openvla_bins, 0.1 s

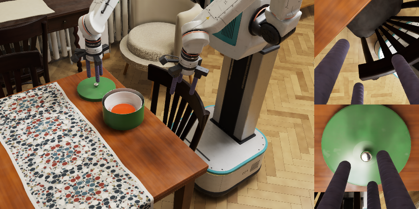R -265 -123 1508, -4 77 63, -99 -12 8, 44. L 90 -62 1318, -14 68 72, -10 -73 67, 70. Camera 937, 4 -78 -63

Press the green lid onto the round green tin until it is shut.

128 135 134 128 128 128 97 128 128 128 128 128 128 153
